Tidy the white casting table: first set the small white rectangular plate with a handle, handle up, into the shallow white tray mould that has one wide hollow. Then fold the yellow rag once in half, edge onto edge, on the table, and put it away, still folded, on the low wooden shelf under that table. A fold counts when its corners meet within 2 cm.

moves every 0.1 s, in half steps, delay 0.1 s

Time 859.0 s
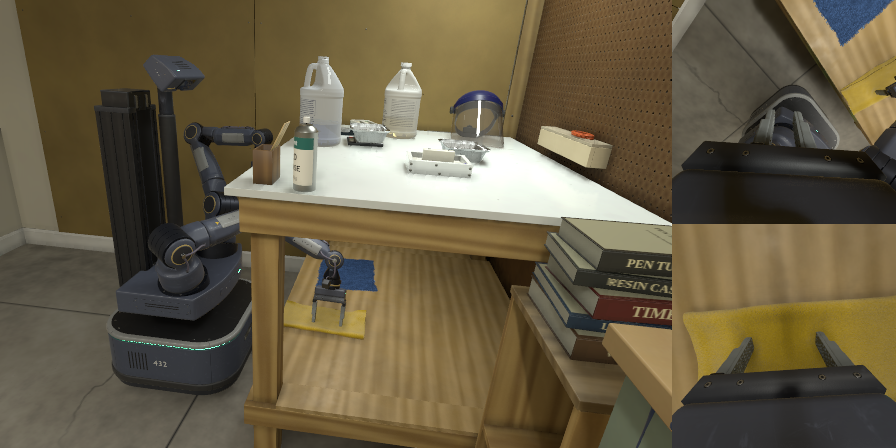C520 R504713571493593465402500520090e439623606 L432623665500600500561500420026e360571695

R506476502502500500490
R516468505502500498490
R535466511501502492475
R549470516503502488460
R562476519503500486460
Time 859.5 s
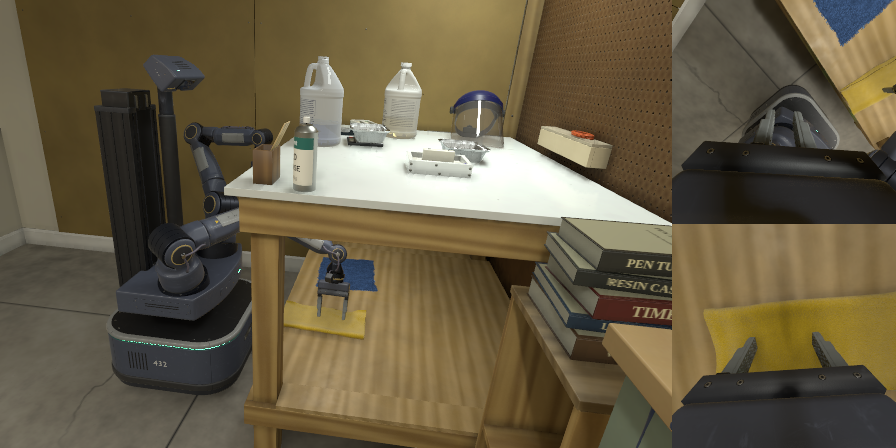C520 R511706573497594466402505520079e441620604 L432623665500600500561500420026e360571695

R568480521505500486460
R572484523505500484460
R570484523505500484470
R564484521503498484500e522520476
R556486518503498486500e520522478
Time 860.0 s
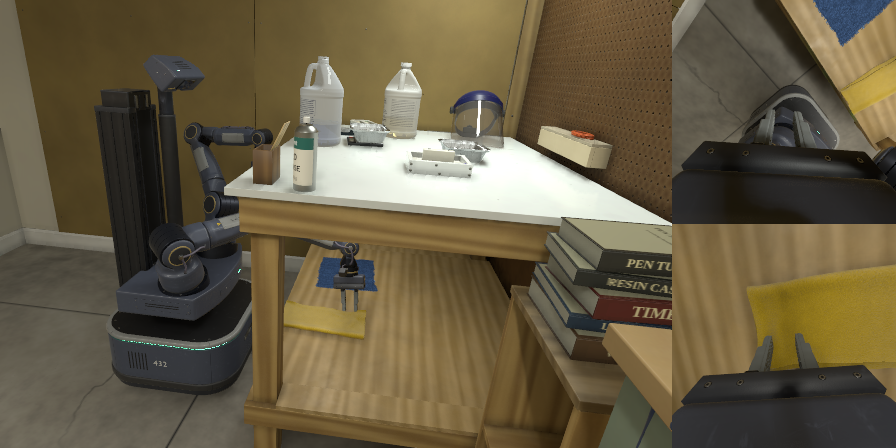C520 R528702579510594469404517521020e448624597 L432623665500600500561500420026e360571695

R541490513503500490500
R527494508503500492500
R512498503
hold
hold
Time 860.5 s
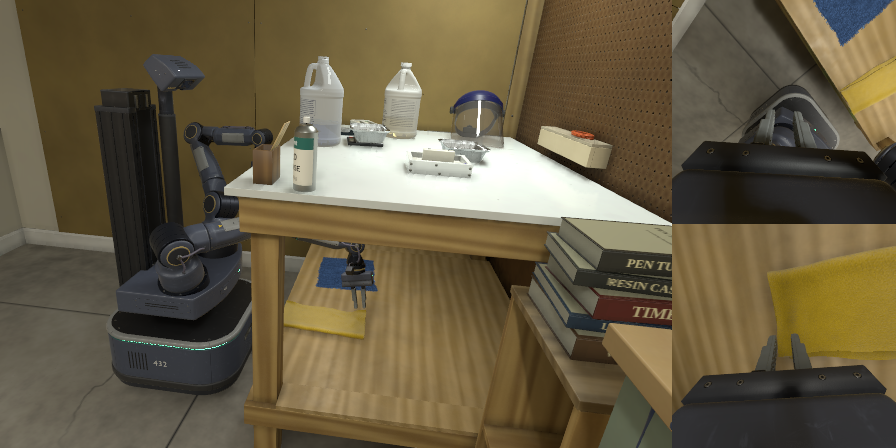C520 R535700581515594470405522521020e450626594 L432623665500600500561500420026e360571695

hold
R492498499500500502517
R484500495498500504534
R471504490498500506500
R459508485497500510540
R449508484497500512540
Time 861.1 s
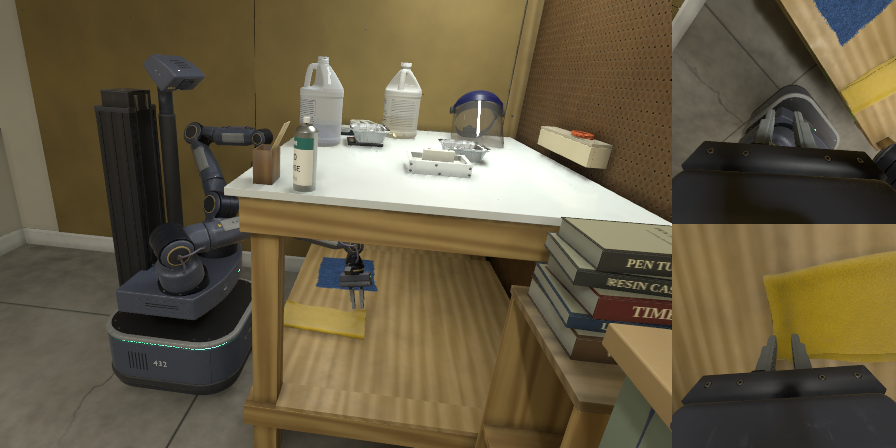C520 R531701579512594469404519520024e448624597 L432623665500600500561500420026e360570695

R440508481497500516540
R438508481497500516540
R438510479495500516530
R438514481495500514500
R440518481497500512500e482502521
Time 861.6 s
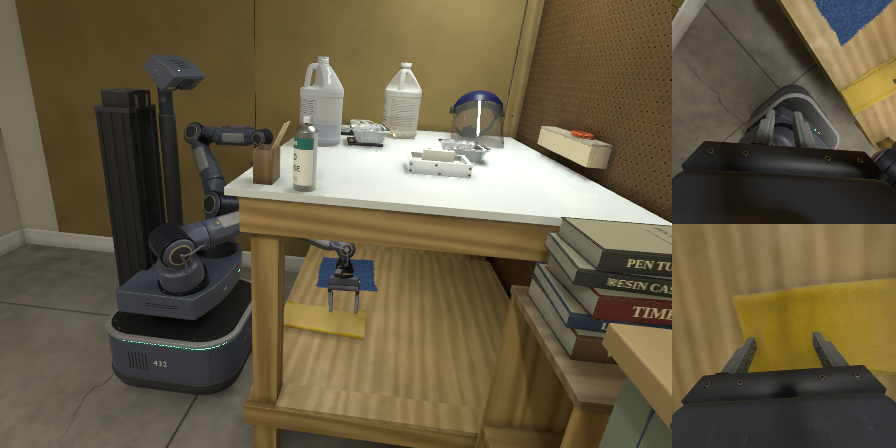C520 R516704575499594466402506520090e443621602 L432623665500600500561500420026e360570695

R449524484497500510500
R457528487499500508500
R469530490
R481528493
R492520497
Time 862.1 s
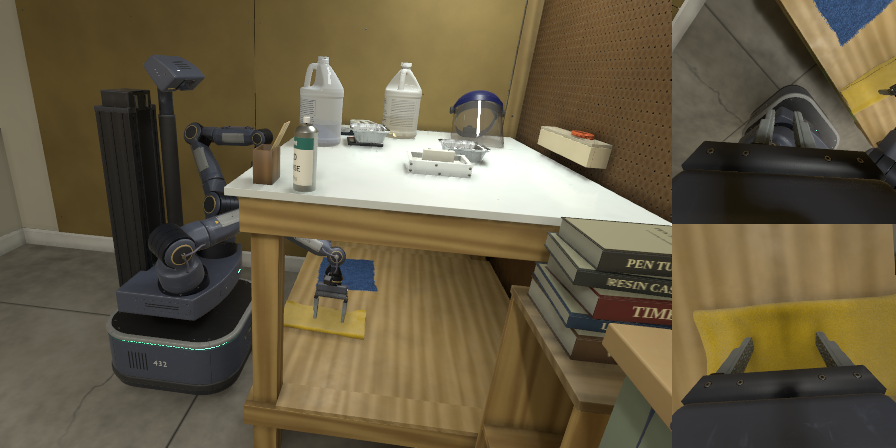C520 R505711572493593465402500519090e440623606 L432623665500600500561500420026e360571695

R492510499498502500500
R488504499
R482502497498500500500
R476502498
R470502496498500500500
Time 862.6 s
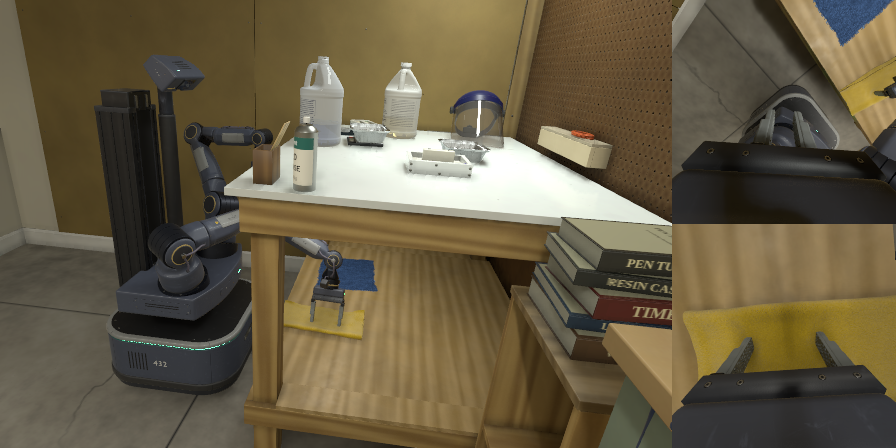C520 R502713571493593464402500520090e437623608 L432623665500600500561500420026e360571695

R468502496496500502500
R472500496
R480502498
R486502499
hold
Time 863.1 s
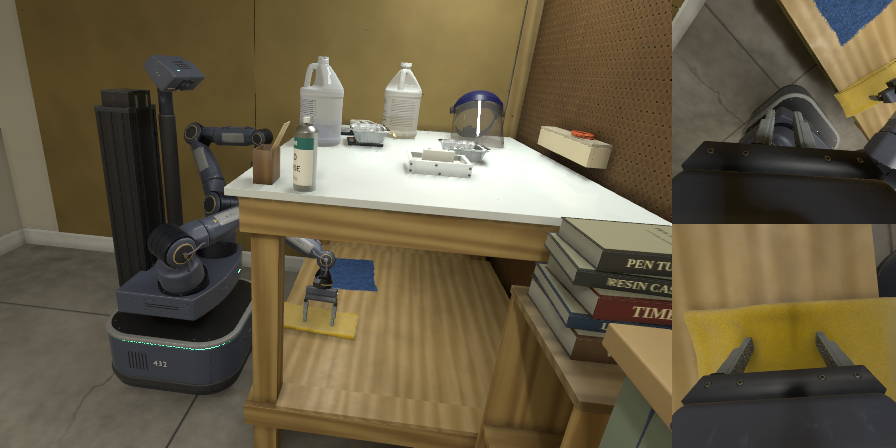C520 R496713571492592462402500520090e434621610 L432623665500600500561500420026e360571695

hold
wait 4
R500502498
R504502496
R511502491
R517502489
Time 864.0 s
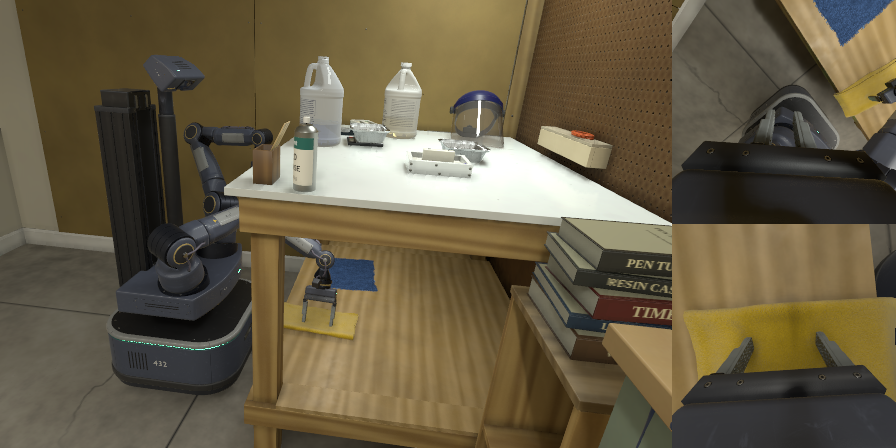C520 R496713570492592462402500520090e435621610 L432623665500600500561500420026e360571695

R523502486
R527502486498500500500e515516487
R529502484e517516485
R529502484e519514483
R529502484
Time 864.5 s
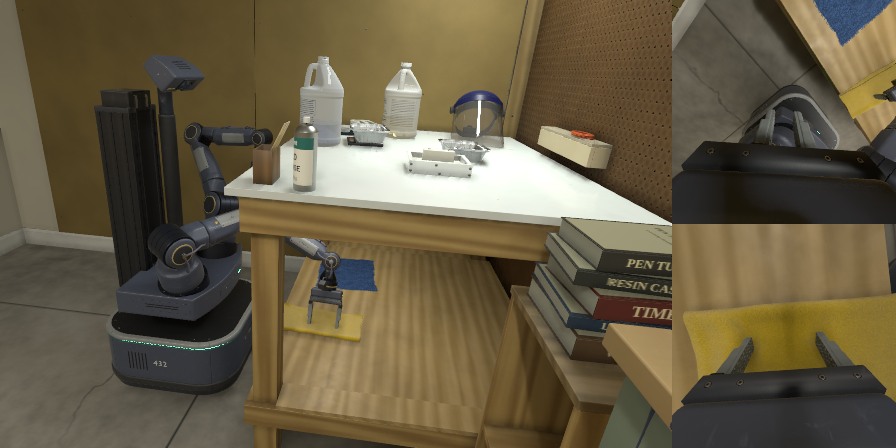C520 R502713567492592461402500520090e439624606 L432623665500600500561500420026e360571695

R527502484
R525502484
R521502486
R517502491
R512502493
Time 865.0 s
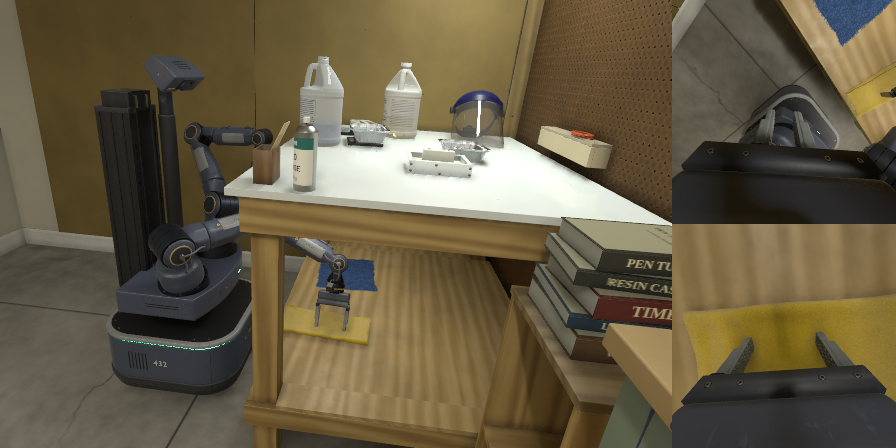C520 R508713564492592461402499520090e444626601 L432623665500600500561500420026e360571695

hold
hold
hold
R502494498
R502486498500500498500
R502470500
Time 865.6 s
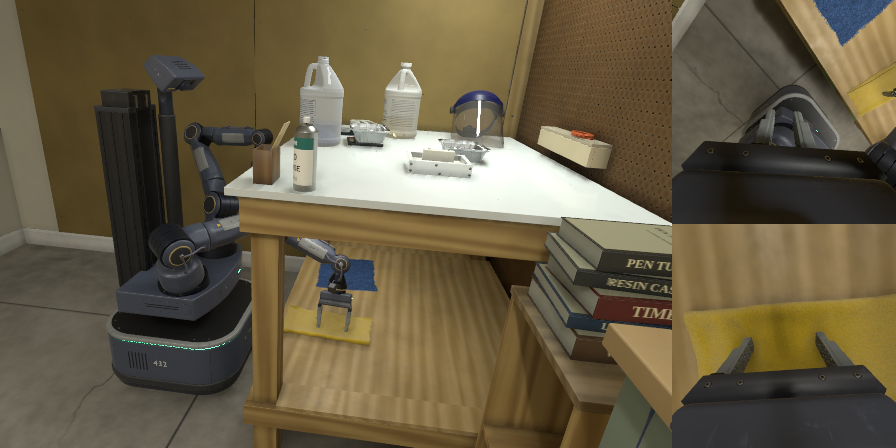C520 R509712563492592461402499520090e444625601 L432623665500600500561500420026e360571695

R502454504502500498500
R503436508
R501426510
R501424512e487464507
R501434512e487474507
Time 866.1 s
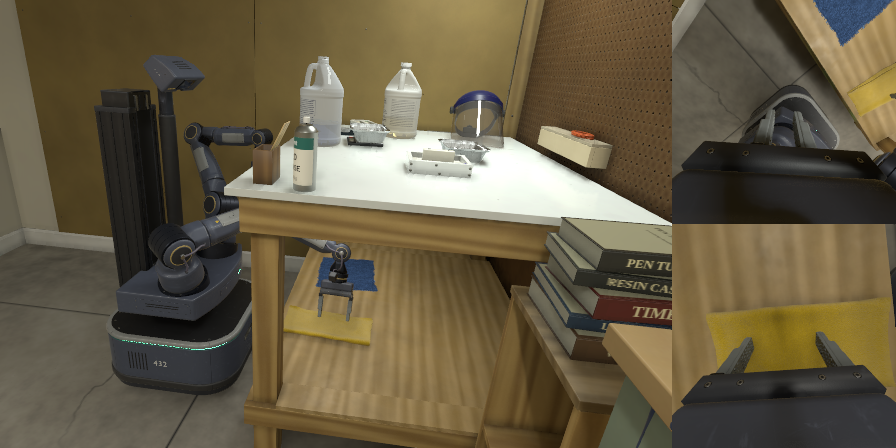C520 R510698565493592462402501520090e442616602 L432623665500600500561500420026e360571695

R501452510
R499470508
R498484504
R500494500
R500498498
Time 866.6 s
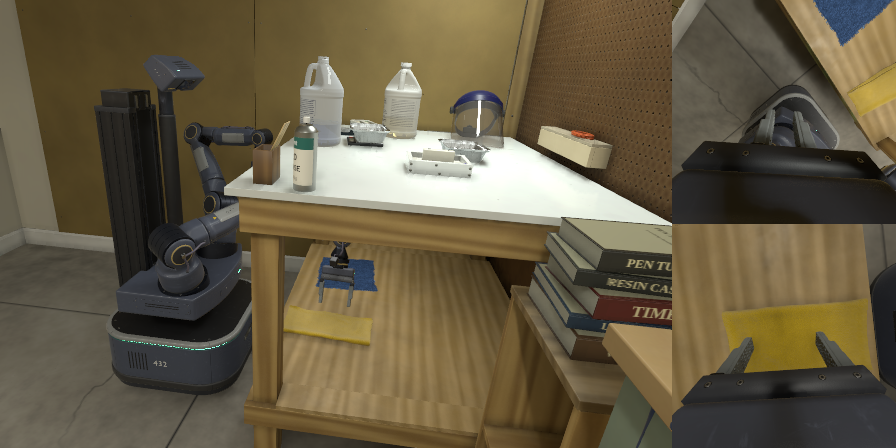C520 R510689567493592462402501520090e440613603 L432623665500600500561500420026e360571695

hold
R498498500
R488496501
R474494504
R452490508
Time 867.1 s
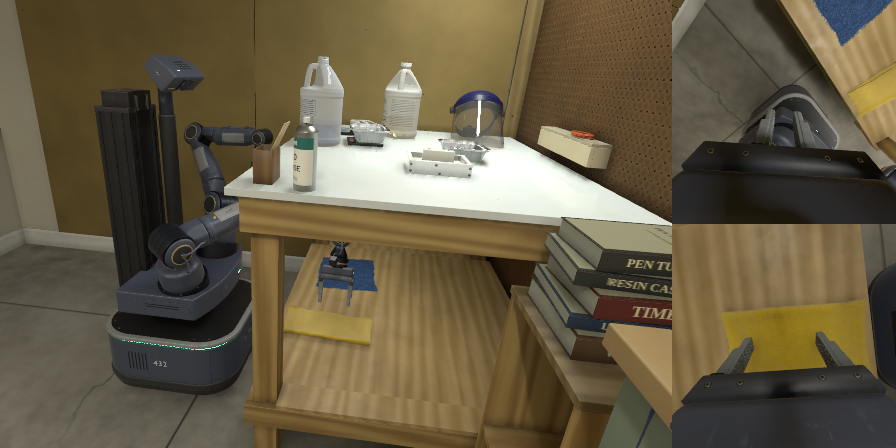C520 R507689567493592462402500520090e439611604 L432623665500600500561500420026e360571695

R433486513
R413480517
R401478518e415466547
R397476516
R393476512502500502500
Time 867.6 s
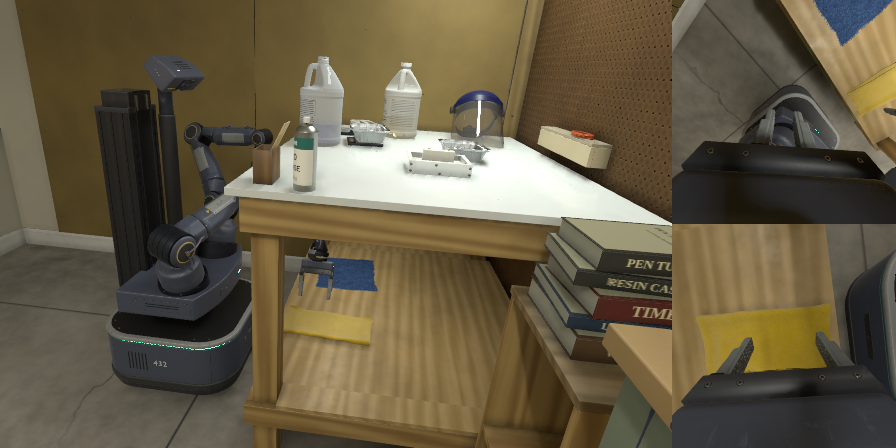C520 R486684571493592462402501520090e420603615 L432623665500600500561500420026e360571695

R396474506504500502500
R396472504504500500500e411458515
R408474503504502500500e417466510
R420478502504502500500e426472506
R442484500
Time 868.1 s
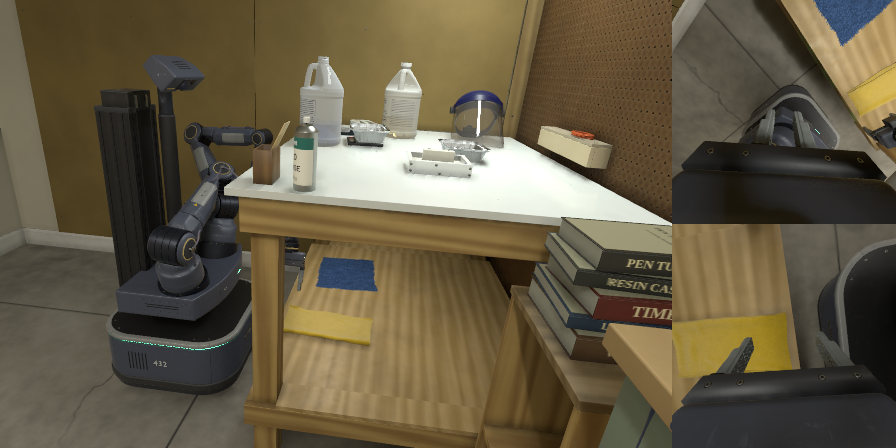C520 R462678573494594466402501520090e399592619 L432623665500600500561500420026e360571695

R462490501502500502500
R482494499
hold
R498498500500500500500
R500500500
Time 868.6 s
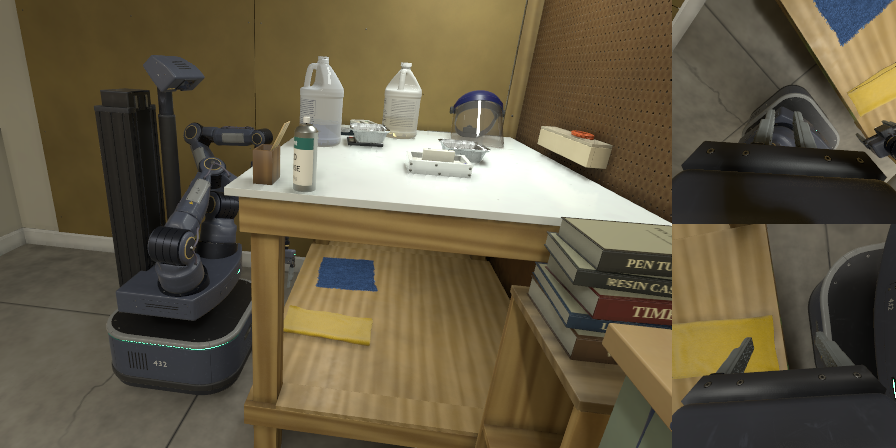C520 R457677573493594466402500520090e394590618 L432623665500600500561500420026e360571695

hold
hold
hold
hold
hold
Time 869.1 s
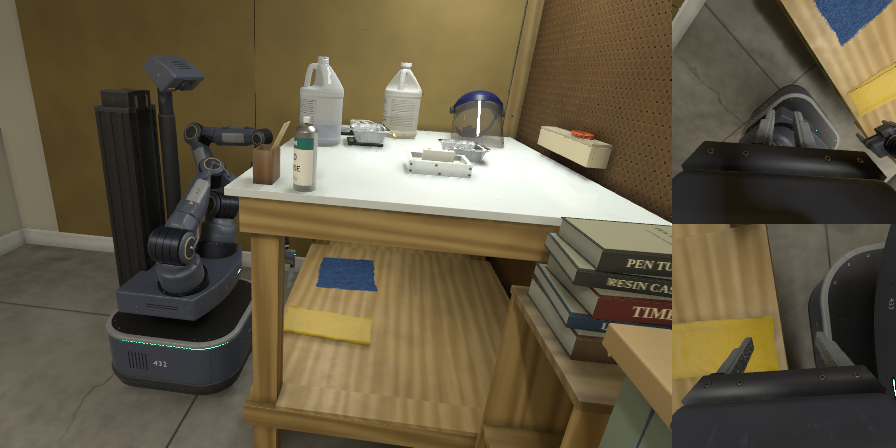C520 R457677573493594466402500520090e394590618 L432623665500600500561500420026e360571695

hold
hold
hold
hold
hold
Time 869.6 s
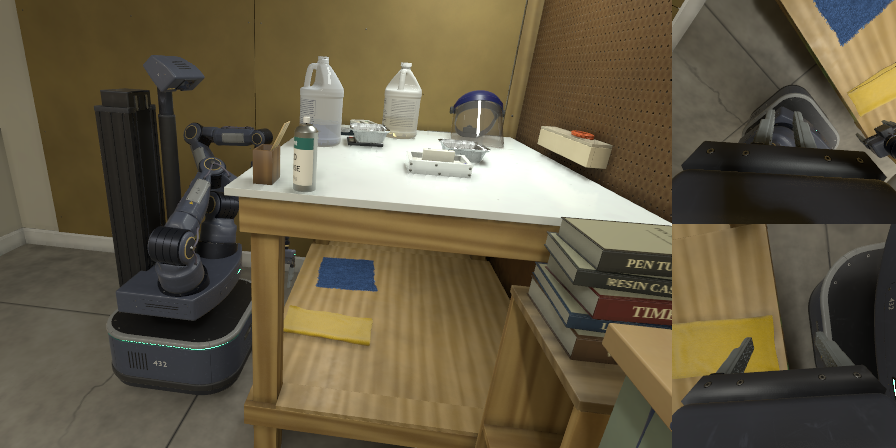C520 R457677573493594466402500520090e394590619 L432623665500600500561500420026e360571695

done
